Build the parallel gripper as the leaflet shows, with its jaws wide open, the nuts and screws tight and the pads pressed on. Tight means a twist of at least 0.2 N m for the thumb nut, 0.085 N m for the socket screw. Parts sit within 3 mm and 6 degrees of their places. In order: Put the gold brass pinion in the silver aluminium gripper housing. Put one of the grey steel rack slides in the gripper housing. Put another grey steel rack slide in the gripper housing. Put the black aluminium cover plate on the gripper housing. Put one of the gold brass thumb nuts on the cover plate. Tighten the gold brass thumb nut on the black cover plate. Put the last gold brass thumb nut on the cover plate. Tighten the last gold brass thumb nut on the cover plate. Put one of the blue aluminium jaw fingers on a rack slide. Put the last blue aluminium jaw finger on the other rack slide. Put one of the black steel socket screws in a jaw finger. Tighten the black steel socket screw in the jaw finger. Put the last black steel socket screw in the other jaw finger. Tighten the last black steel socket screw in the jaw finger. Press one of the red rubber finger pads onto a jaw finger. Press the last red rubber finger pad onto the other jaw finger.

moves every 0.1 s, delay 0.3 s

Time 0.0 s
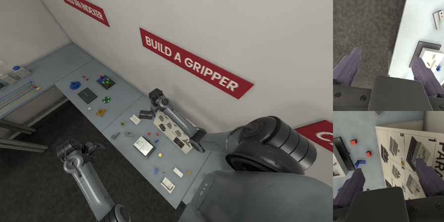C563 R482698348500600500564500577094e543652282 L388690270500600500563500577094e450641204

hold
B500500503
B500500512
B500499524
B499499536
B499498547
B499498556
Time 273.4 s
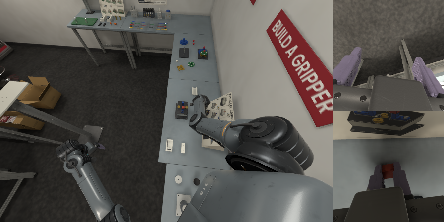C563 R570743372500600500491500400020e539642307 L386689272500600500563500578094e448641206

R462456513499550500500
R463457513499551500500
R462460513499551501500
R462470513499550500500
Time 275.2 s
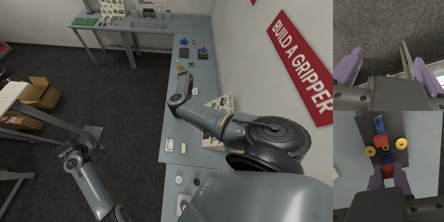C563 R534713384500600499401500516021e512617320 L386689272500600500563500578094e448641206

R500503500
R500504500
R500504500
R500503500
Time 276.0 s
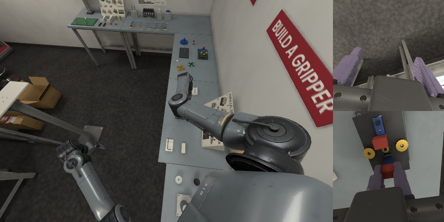C563 R534716384500600499401500516021e513618320 L386689272500600500563500578094e448641206

R500507500
R500508500
R500507500
R500506500
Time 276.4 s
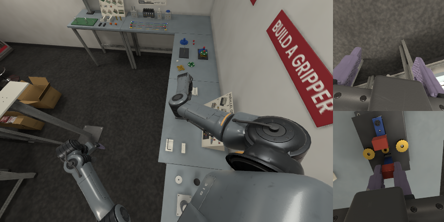C563 R534718383500600499401500516021e514618320 L386689272500600500563500578094e448641206

R500508499
R500509499
hold
R500504499
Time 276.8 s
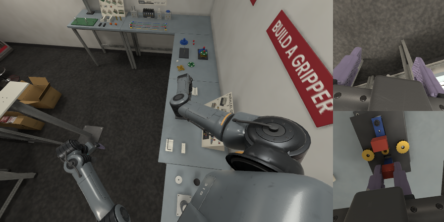C563 R534719384500600499401500516021e515619321 L386689272500600500563500578094e448641206

R500501499
R500499499
R500499500e501502498
R500497501
R500495501
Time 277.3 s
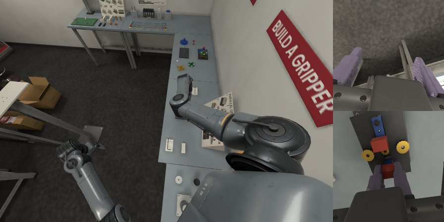C563 R534719384500600499401500516021e514619320 L386689272500600500563500578094e448641206

hold
hold
hold
R500499501
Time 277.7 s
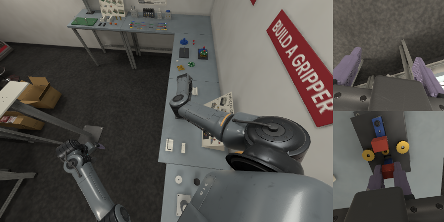C563 R534718383500600499401500516021e514619320 L386689272500600500563500578094e448641206

R500500502500500500512
hold
hold
R500500500
hold
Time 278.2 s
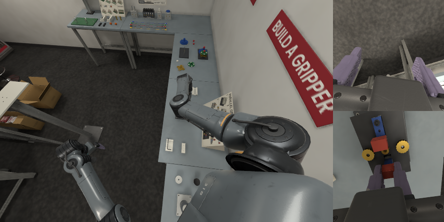C563 R534718384500600499401500516021e515619320 L386689272500600500563500578094e448641206

R500500500
R500499500
R500489500
R500478499500498500500
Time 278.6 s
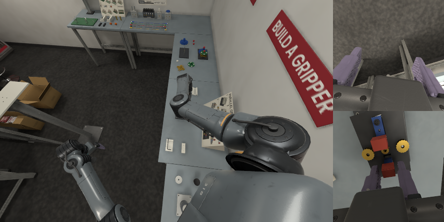C563 R534718384500600499401500516033e515619320 L386689272500600500563500578094e448641206

R500471496500489500500
R500471493500478500500e486494493
R501477490500470500500e485490495
R502482489500466500500e485486497
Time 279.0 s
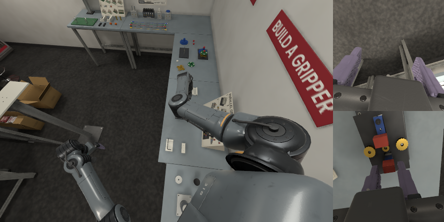C563 R535712384500600499401500513033e511617319 L386689272500600500563500578094e448641206

R502486488499465500500e486484499
R501489488499465500540e487483500
R501490489500465500540e487482500
R502490490500467500540e488481500
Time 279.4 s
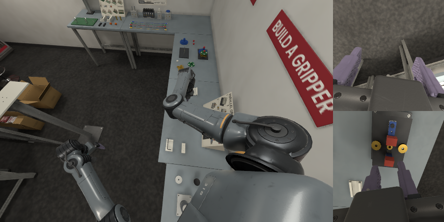C563 R535701379500600500408500461033e504612317 L386689272500600500563500578094e448641206

R501492491500474500540e491484501
R501495494500483500540e494488501
R501498497499491500539e498494501
R500499500
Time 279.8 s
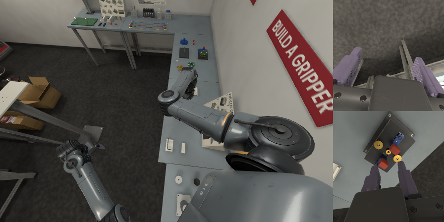C563 R536697374500600500433500426048e499604316 L386689272500600500563500578094e448641206

hold
hold
hold
hold
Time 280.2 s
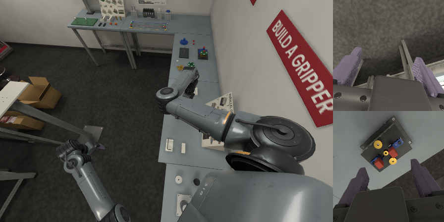C563 R536697373499600499442499418092e498603317 L386689272500600500563500578094e448641206

hold
hold
hold
hold
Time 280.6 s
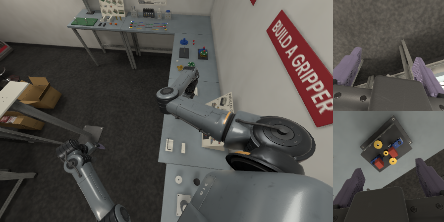C563 R536697373499600499442499418094e499603317 L386689272500600500563500578094e448641206

hold
hold
hold
hold
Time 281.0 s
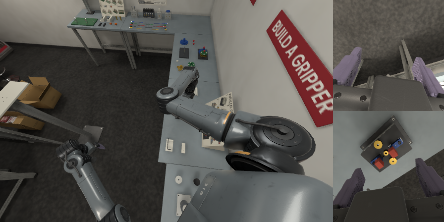C563 R536697373499600499442499418094e499603317 L386689272500600500563500578094e448641206

done
